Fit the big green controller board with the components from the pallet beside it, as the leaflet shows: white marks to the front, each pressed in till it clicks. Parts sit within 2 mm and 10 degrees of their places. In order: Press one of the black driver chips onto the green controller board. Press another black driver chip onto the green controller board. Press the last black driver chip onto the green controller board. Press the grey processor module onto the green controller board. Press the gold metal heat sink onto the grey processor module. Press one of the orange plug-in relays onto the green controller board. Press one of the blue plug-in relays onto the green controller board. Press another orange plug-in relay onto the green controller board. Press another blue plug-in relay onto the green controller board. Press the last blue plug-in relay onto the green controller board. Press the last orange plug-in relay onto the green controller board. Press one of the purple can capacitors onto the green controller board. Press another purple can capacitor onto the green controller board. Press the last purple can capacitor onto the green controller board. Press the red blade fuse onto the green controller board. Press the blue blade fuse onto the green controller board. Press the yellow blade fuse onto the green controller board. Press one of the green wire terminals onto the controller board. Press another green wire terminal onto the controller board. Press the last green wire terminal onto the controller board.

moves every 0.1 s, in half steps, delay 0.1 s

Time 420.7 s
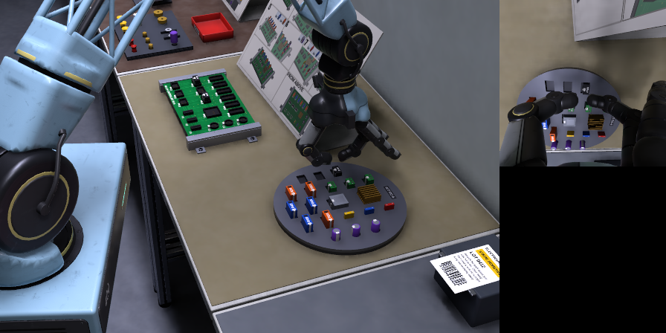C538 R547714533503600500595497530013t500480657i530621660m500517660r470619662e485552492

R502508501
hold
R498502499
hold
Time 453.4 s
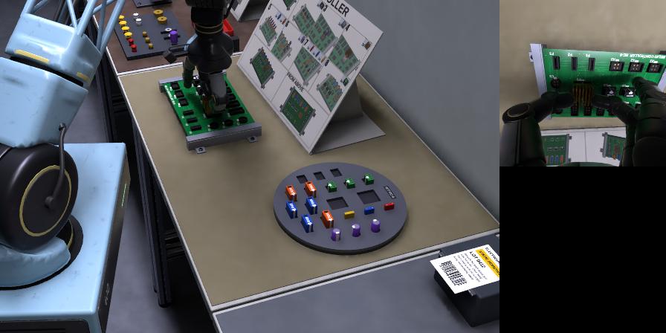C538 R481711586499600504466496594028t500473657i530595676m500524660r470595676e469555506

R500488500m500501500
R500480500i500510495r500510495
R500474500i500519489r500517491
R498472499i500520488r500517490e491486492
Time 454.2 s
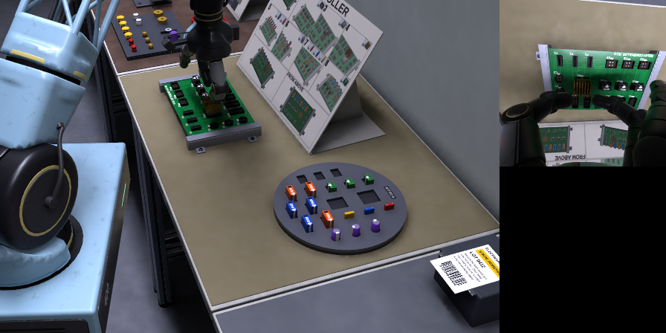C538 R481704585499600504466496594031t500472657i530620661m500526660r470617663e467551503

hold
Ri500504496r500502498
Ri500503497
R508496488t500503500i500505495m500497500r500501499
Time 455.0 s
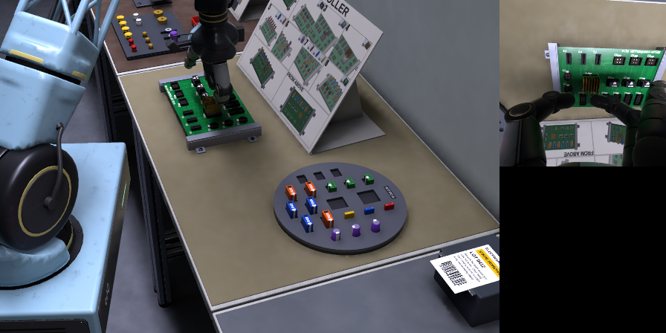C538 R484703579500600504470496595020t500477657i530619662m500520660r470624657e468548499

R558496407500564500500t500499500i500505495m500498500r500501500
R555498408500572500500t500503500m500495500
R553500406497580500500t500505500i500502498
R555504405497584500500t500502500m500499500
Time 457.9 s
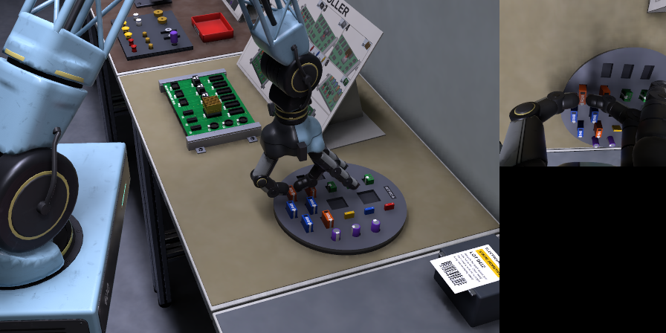C538 R524717515504600500595496530009t500482658i530619662m500515660r470619662e479544487

Rt500503500i500506495m500497500r500504496
Rt500502499i500506495m500497499r500502498
Rt500501500i500506494m500499500r500502498
Ri500503497m500499500
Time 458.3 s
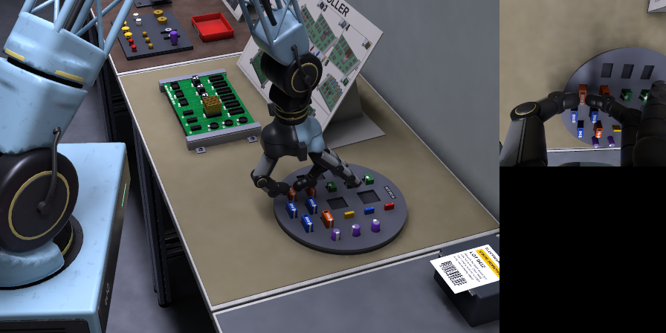C538 R524717515504600500595496530006t500484658i530622660m500514660r470623658e479544487

Rt500502499i500499500m500496498r500498502
Ri500499501r500493506
R500498500t500503499i500498502m500496498
R500492500i500498501m500495498r500494505
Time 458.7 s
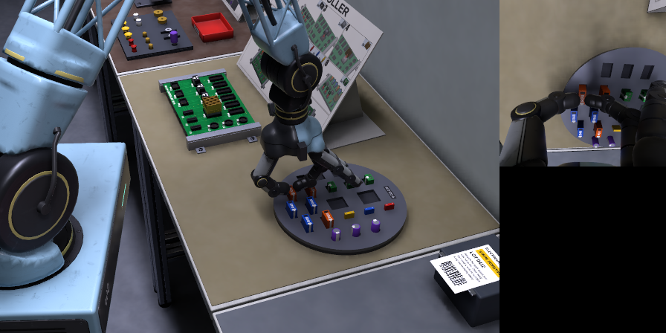C538 R524717515504600500595496530006t500484658i530619662m500513660r470622659e479544487

R500482500t500504498i500496503m500494497r500493505
R500472500i500495504m500493497r500492506
R500470500t500505498i500492506r500492506
R500472500r500492505
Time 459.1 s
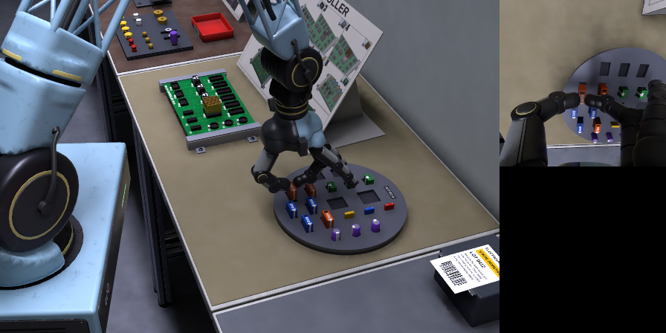C538 R524714515504600500595496530005t500484658i530616665m500513660r470613666e477541485

R500478500t500504498m500494497
R498486499i500497502
Rt500503498m500495498r500496502
Rr500496502
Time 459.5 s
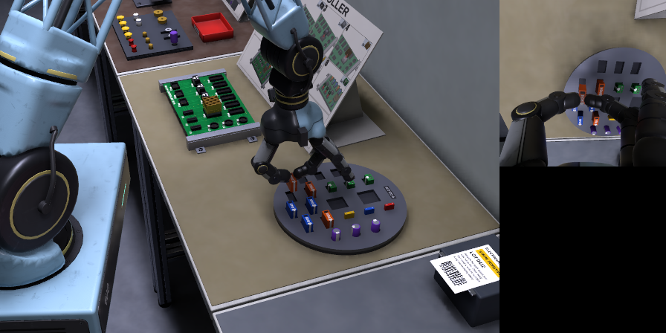C538 R523709515504600500595496530005t500484658i530609670m500513660r470605671e474538483

Ri500501499m500496498
Rt500502498i500502498r500499500
Rr500502499
R498492509500502500500i500500499m500497498r500504497
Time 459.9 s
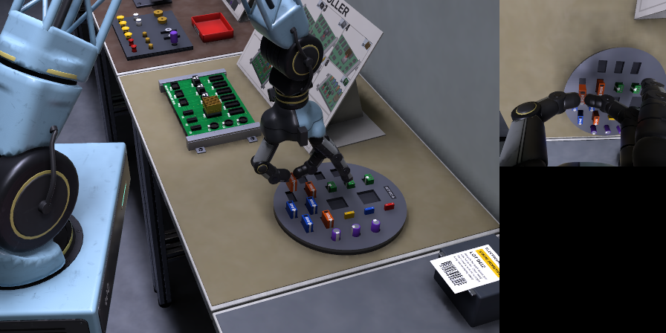C538 R523709515504600500595496530005t500484658i530608670m500513660r470602673e474538483

R491482523500504500500i500498501r500505497
R481480547500514500500m500496498
R470486569500530500500i500497502r500501500
R466492584500546500500t500503499i500496502m500495498r500498501
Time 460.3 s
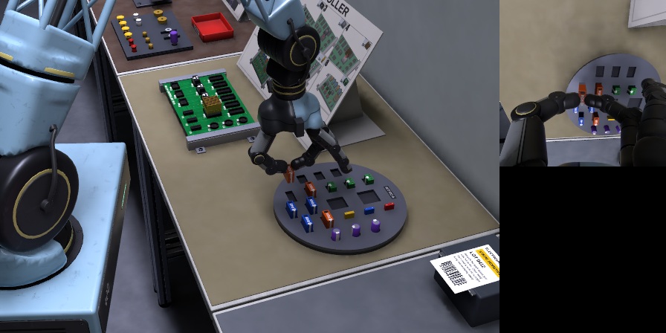C538 R522706520504600500597496525005t500484658i530608670m500513660r470606670e470538485

R463494587500556500500i500496502r500496502
R463496587500564500500i500496502r500496502
R463496590500570500500t500503498
R464498592500574497500i500499501m500496498
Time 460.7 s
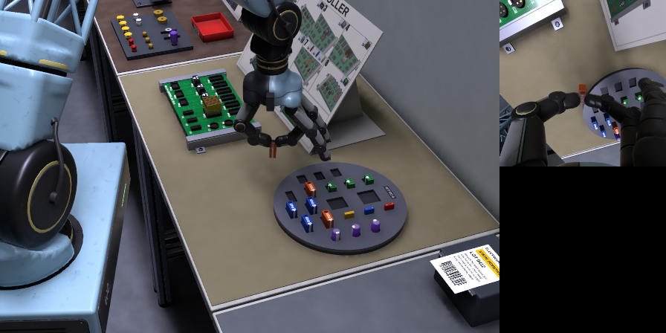C538 R514705538503600499599497484005t500484658i530603672m500513660r470603672e457542497

R463500590500576497500i500501499r500501500
R462502588500576500500i500503498m500497498r500503499
R463504590500574500500i500504498r500504498
R464504592501568498500t500502499i500504498r500504498
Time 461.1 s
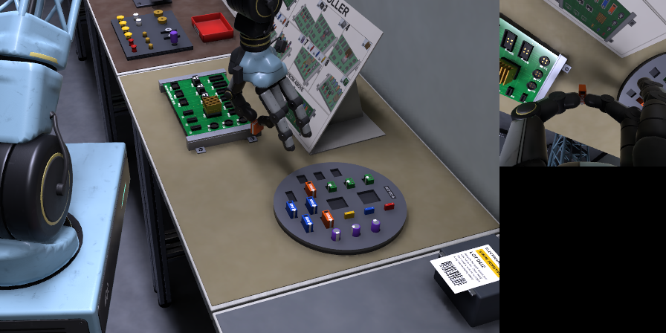C538 R506705558502600496574496433005t500484658i530603672m500513660r470604672e442551511

R462506591501558498500i500503498r500503498
R467508582501544498500i500501499m500496498r500501499
R474512567500524500500t500503499i500499500r500499500
R479514553502510501500i500499501
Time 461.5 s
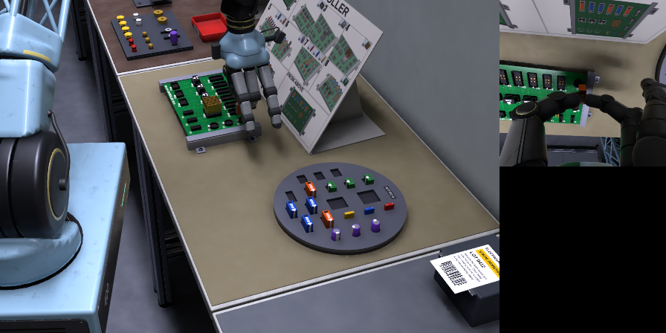C538 R498706577501600495538495408005t500484658i530607670m500513660r470607670e431562521

R487516534r500499501
R493516518t500503498i500499501r500499501
R496512507
R500508500
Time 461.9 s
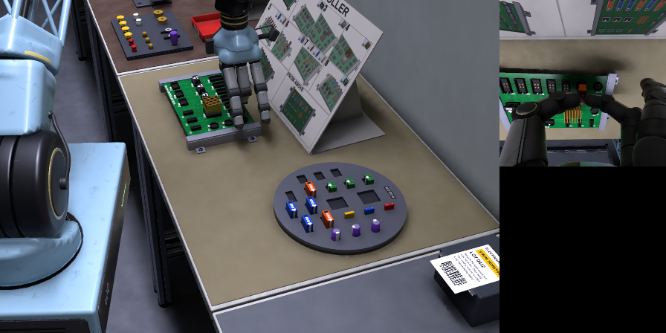C538 R495709585501600495534495406005t500484658i530606670m500513660r470606671e430568525

Ri500501500r500501499
Ri500501499
R500500500i500501499r500502499
Ri500501499r500502499
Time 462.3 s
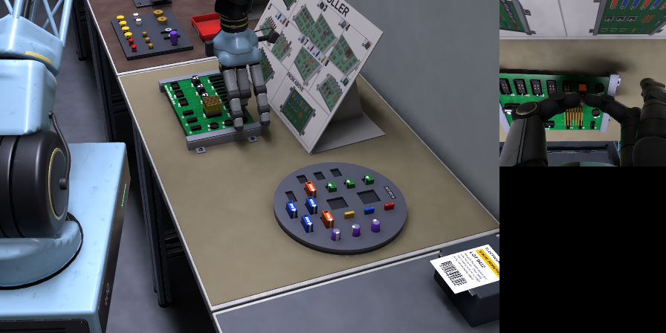C538 R495710586501600496534496406005t500484658i530606670m500513660r470607670e430568525

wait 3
R500502500501500498500
R500504500
R497506500
R500506500i500501499r500501499e496506505
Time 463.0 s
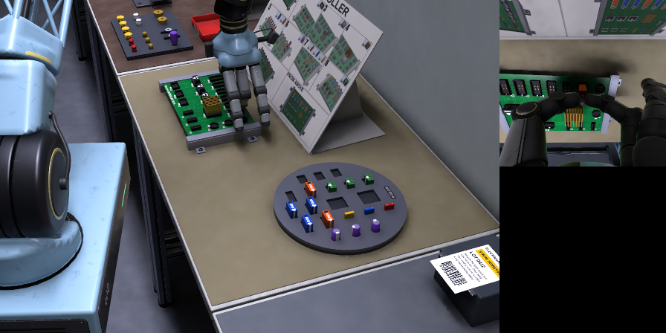C538 R495711586501600496534496406005t500484658i530607670m500513660r470608670e430569525

R504504498e499506504
R504502498e502504501
R501504498e502504501
R498506499e500504503
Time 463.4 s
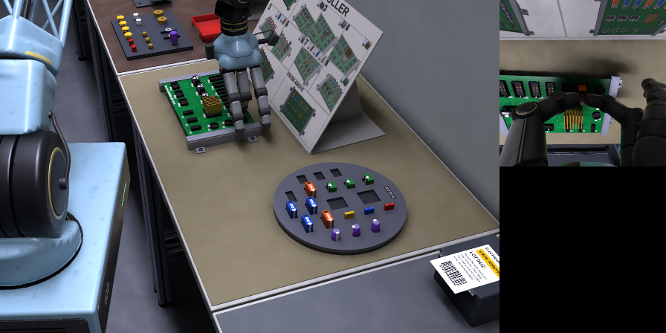C538 R495712586501600496534496406005t500484658i530608669m500513660r470608669e430570526

R498508499t500502499i500500501r500499501e502504504
R498510499e502506504
Rt500503499i500497502m500495498r500497502e500506503
Ri500495503m500494498r500495503
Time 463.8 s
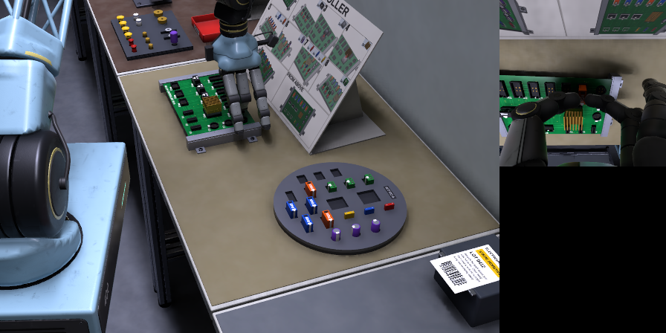C538 R495713586501600496534496406006t500484658i530609669m500513660r470608669e430570526

Rt500504498i500495503m500493497r500494504
Ri500494503r500494503
R500504500t500502499i500498501m500496499r500499501
R501502498t500500501i500503498m500499500r500504498
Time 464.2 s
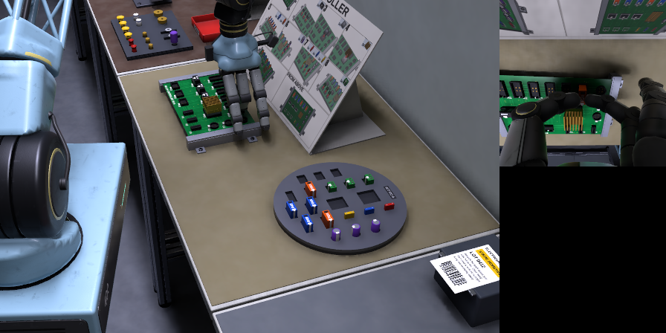C538 R495713586501600496534496406006t500484658i530603672m500513660r470603673e429570526

R501500498t500499500m500501500r500505497
hold
R500496500t500499500
R500490500t500499500m500501500
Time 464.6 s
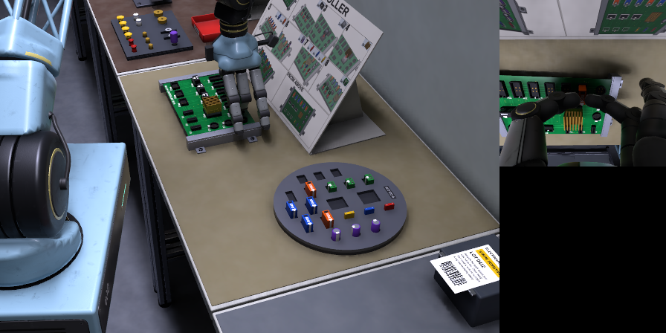C538 R495713586501600496534496406007t500483658i530606671m500514660r470606671e429570526

R498482499i500505497m500501500r500505497
R498476499i500511493r500511492
R506478481500496500500i500513491r500514490
R516482453500492500500i500512491r500512491
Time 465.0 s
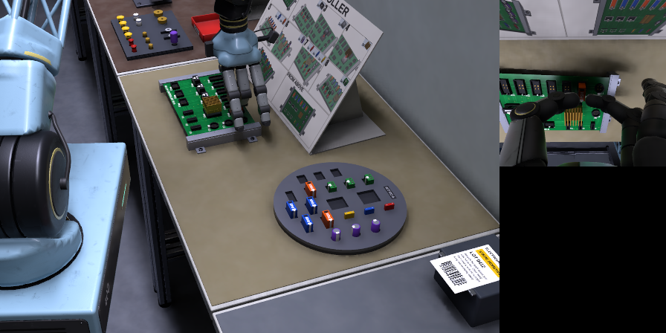C538 R495710586501600496534496406008t500483658i530610668m500515660r470610668e429568525

R525488424500480500500i500509493r500509493
R531492405499464502500i500506495
R536496396499450502500
R536496396498438499500r500502499
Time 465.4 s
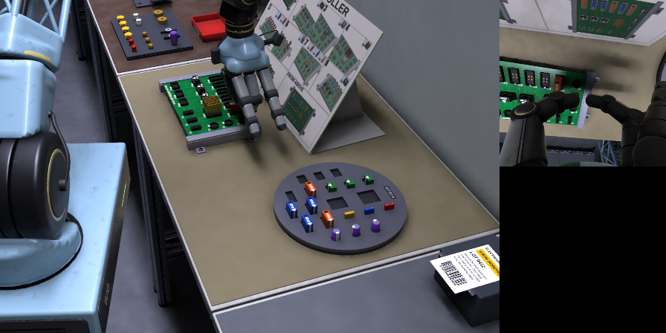C538 R500707571502600497549496413008t500483658i530624658m500515660r470623658e434559518

R535496394498430499500i500502498
R536498396498426499500
R537500398498426499500e561458444
R534502401498428499500r500501499
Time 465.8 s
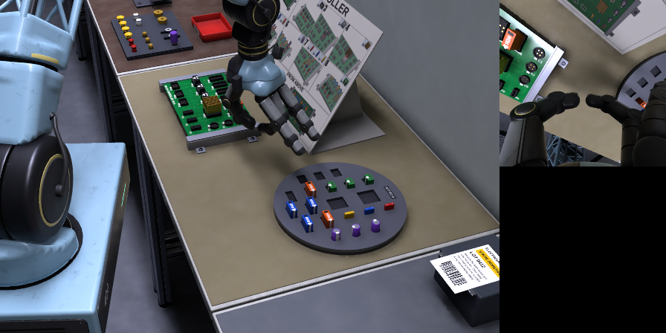C538 R508707549504600498585495448008t500483658i530622659m500515660r470624658e447547506

R531502405498434499500
R532502409498440499500
R531502411499446502500r500502498
R531506411499452502500
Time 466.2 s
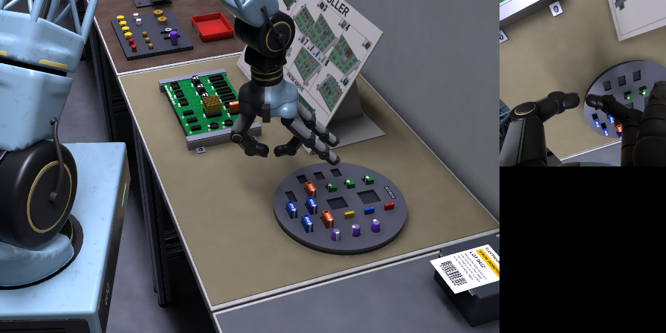C538 R515707528506600500600494497008t500483658i530622659m500515660r470623658e461539493

R532510409500458500500e550488451
R529512420500472500500
R522516434500486500500
R516520456
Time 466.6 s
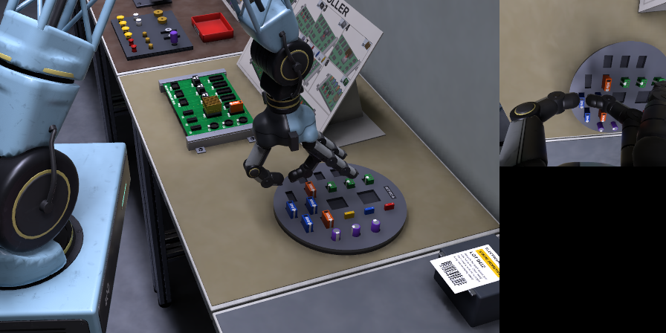C538 R521709510506600502596494527008t500483658i530622659m500515660r470623659e473536481

R509520474
R502516488
R501512496
R501506498
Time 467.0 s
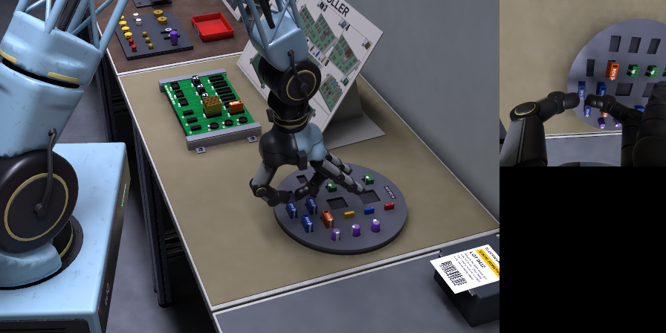C538 R523713503506600502595494529008t500483658i530622659m500515660r470623659e479538478

hold
hold
R500510500498500499500
R499520502
